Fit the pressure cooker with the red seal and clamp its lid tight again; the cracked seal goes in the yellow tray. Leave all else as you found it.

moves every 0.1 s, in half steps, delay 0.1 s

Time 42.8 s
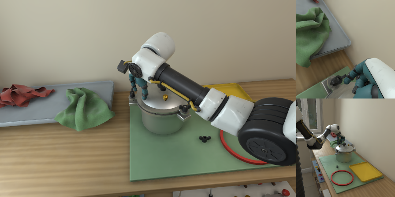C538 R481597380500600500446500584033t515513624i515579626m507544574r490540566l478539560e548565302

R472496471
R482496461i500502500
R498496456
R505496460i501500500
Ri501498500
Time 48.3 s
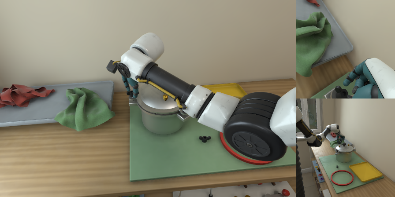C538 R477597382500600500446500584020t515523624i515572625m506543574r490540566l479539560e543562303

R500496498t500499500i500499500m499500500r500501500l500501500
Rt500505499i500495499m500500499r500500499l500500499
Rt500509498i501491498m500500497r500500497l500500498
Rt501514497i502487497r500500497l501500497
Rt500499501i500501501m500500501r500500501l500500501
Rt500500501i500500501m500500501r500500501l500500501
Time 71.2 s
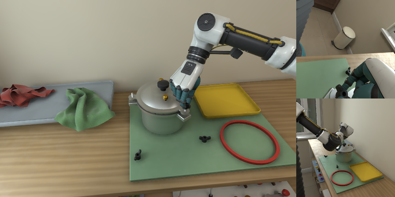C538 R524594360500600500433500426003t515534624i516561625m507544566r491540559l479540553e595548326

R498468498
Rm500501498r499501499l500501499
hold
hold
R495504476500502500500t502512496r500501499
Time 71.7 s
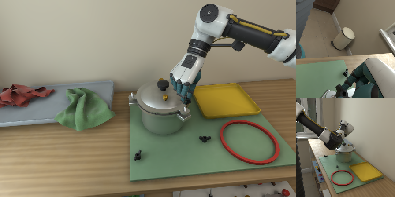C538 R524590360500600500433500426004t515534624i516561625m507545563r490541557l478542551e596546327

R490514455500506500500
R485530431500510500500
R481544420500514500500
R484564418500516500500
R487578423500518500500
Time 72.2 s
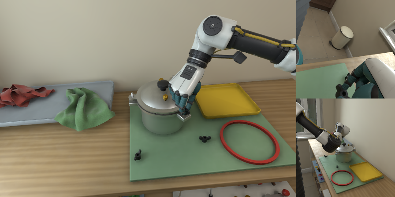C538 R521597348500600500428500431004t516534624i516561625m507545563r490542556l478542551e600552319

R489590432500518500500
R488594442500516500500
R489594448500516500500
R490592453502514500500
R492574463502512500500
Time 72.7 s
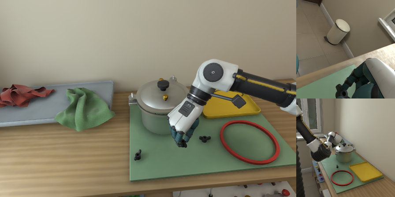C538 R518619333500600499419500441004t516534624i516561625m507545563r490542556l478542551e598566300

R496556474502508500500
R497542485500506500500
R500534492
R497528495
R497524497
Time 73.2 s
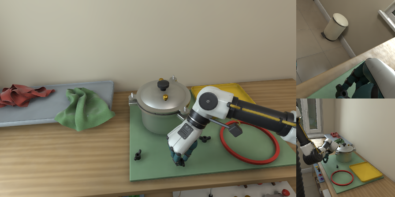C538 R518632329500600500416500446004t516534624i516561625m507545563r490542556l478542551e595570293

R497514497
R498504498
hold
R500502498t501508497i501491497r500501499
Rt500503499i500497499r500501500
Rt500499500i500501500r500499500
Rt500497500i500503500r500499500
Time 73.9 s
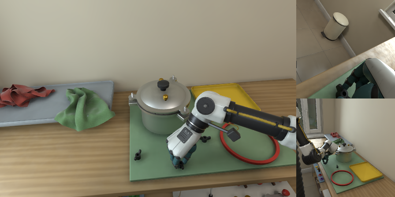C538 R517634329500600500416500446005t516533623i516561625m507545563r490543556l478542551e594570293

Rt500495500i500505500
Rt500491500i500508500m500498503r500500503l500499501
Rt500493501m500498507r500499504l500498505
Rm500498508r500499507l500499504
Ri499501501m500500506l500499503
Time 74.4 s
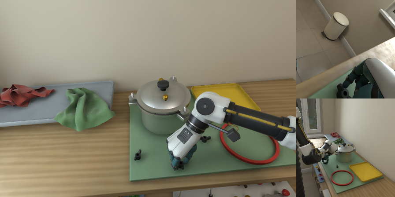C538 R517634329500600500416500446017t516524624i516570625m507543568r490541560l478540554e594571292

Rm499501505r500500504l500500502
hold
Rr500500502l500500502
hold
Rl500500502
R498486500l501499502
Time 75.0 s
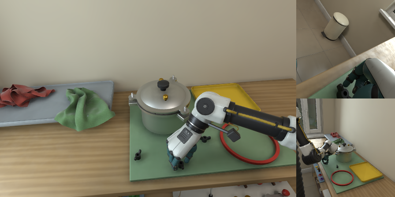C538 R517634329500600500416500446018t515524624i515571626m506543574r490540565l478540558e594571293

R498464500
R497440505500502500500t499489500i500510500
R496422516500508500500t499485500i500514500
R494408527500514500500
R489398539500518500500t500493500
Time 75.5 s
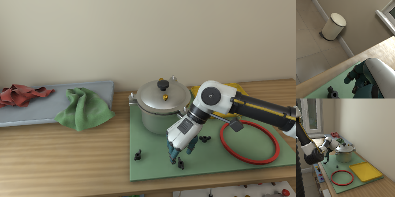C538 R517618332500600500413500451039t514510625i515584626m506543574r490540566l479539560e599567298

R487392548500522500500
R489394557500524500500
R489400565500524500500
R485408575500524500500
R479418583500524500500
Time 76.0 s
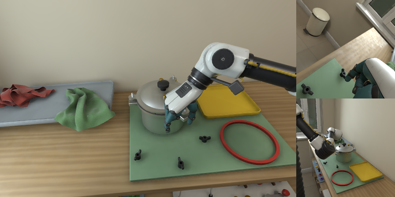C538 R515597345500600500406500466040t515508625i515585626m506543574r490540566l479539560e604553315

R476428589500524500500
R476438595500524500500
R479446604500524500500
R482454607500522500500
R481464600500520500500
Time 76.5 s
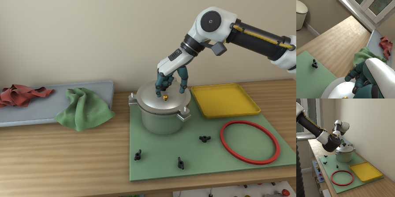C538 R510584369500600499401500485040t515508625i515585626m506543574r490540566l479539560e594548326

R483472586502518500500
R485480568502514500500
R490488543502510498500
R496494520
R499496504
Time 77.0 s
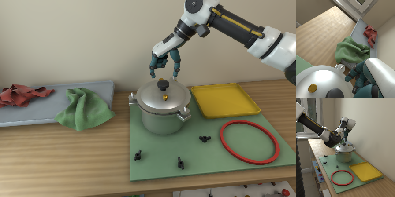C538 R507580384500600499400500495040t515508625i515585626m506543574r490540566l479539560e582547329

hold
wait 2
Ri500501500
Rt500498500i501504500m500500504
Rt500492500i503510500m499505522
Rt500485499i506516499m499527543
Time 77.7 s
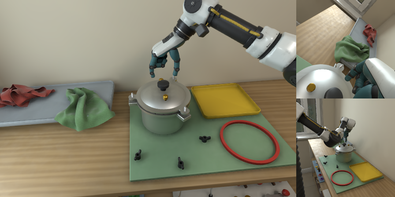C538 R507580384500600500400500495045t515506625i516589626m505543581r490540566l479539560e582547329

Rt500482499i506516499m501552545
Ri503507499m501552527
Ri503505499m501537508
Rm500518500
Rm500508500
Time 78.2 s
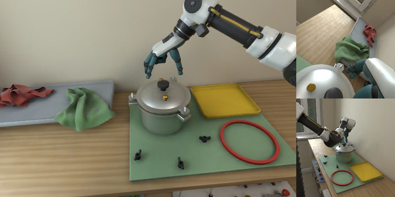C538 R507580384500600500400500495096t515488623i523606624m506603626r490540566l479539560e582547329

hold
hold
R500500498t500501501i500498501m500499500
R498514498t500518502i500485502m500488500
R496530499t500517501i500486501
R496536499i500489500m500489500
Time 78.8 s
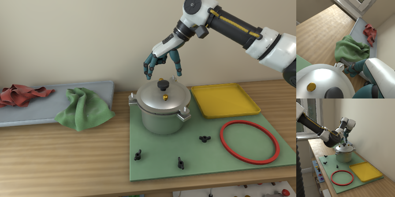C538 R507584384500600500400500495075t515504625i523592626m506595626r490540566l479539560e582548328

R498532502t500502499i500493499m500490499
R500526502t500502500i500496500m500495500
R500522500i500496500m500495500
R498514498t500506500i501500500m501500500
Rt501510500i500498500m500498500r500500498l500501498
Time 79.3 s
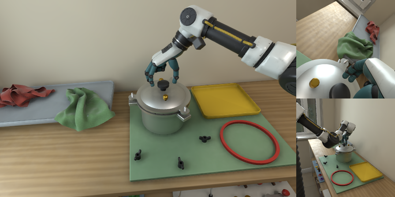C538 R506590385500600500400500495065t515507624i523587625m506588625r490540566l479539560e579551327

Rt501500500i500499500r500500501l500501500
Rt500497500
Rt500510500i500489500m500489500l500500501
Rt500512500i500488500m500488500
Ri500488500m500488500
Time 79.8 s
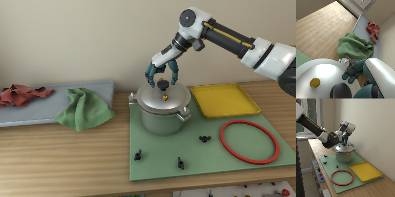C538 R506590385500600500400500495043t515518624i524576626m506577625r490540566l479540559e579551326

Rt500502500i500493500m500492500
Rt500507499i500498499m500498499r500500499l500500499
Rt501521495i499492498m500494497r500500497l500500498
Rt503535489i498486496m500488495l501500497
Rt503535488i498484496m500487495r500500497
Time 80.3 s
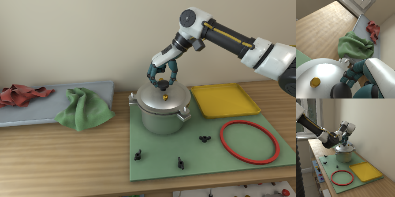C538 R507590385500600500400500495037t515521624i523573625m506573624r490540564l479540558e579551326

Rt504537487i498480495m500483495r500500497l501501498
Rl500500498
R497490497r500500497l500500498
R496480499t504534488i498482495m499485495r500500497l500500498
R498470500t504534489i498483496l500501498
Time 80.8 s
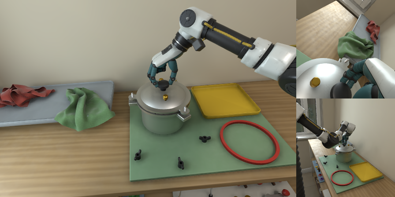C538 R506589385500600500400500495036t515521624i524572625m506572625r491540560l479540554e579551327

R498462498t504533489m500486495r500501497l500501498
R501456496t504532490l500501498
R499450496t503530491i498483496m500488496l500501498
R500448498t503529491i498484496r499501499
R500448498t503528492i498485496m500489496
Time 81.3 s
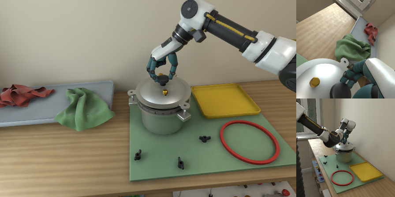C538 R506582385500600500400500495036t516521624i524573626m506572625r490541557l478542551e580548329

R501460496t502527492r499501499
Rt502526492r500501499
R501486496
hold
hold
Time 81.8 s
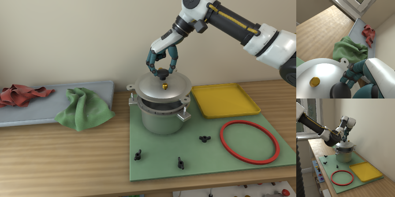C538 R506578385500600500400500495036t516521624i524573626m506572625r490542556l478542551e581547330

Rt502527492r500501500
R501490496
R501490494
hold
R501490494
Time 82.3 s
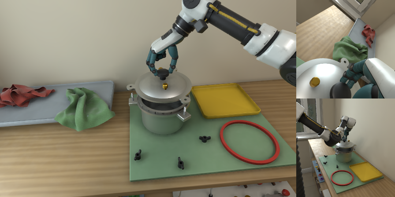C538 R506578385500600500400500495036t516521624i524573626m506572625r490543556l478542551e581547330

hold
hold
R484488482
R464486467
R439484451
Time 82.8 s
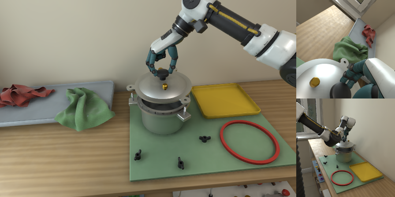C538 R502577382500600500400500495036t516521624i524573626m506572625r490543556l478542551e579548329

R424486444
R412488437
R404486435
R400486432
R400484432
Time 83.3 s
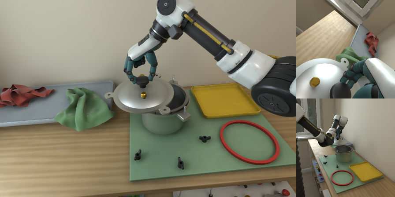C538 R483576369500600500400500495036t516521624i524573626m506572625r490543556l478542551e558556319

R402486433
R404488435
R408502436
R414522437
R421548441
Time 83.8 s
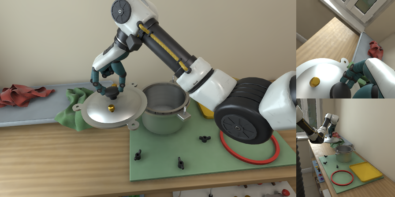C538 R461578355500600500400500495036t515521624i524573626m506572625r490543556l478542551e536558305

R431566450
R440580458
R447586461
R450592466
R454592469
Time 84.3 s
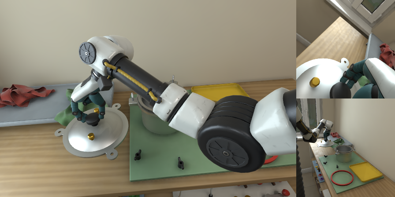C538 R447598345501600500400501495036t515521624i524573626m506572625r490543556l478542551e527558295

R461582475502500502500
R470568477
R483548484
R490536490
R497526495
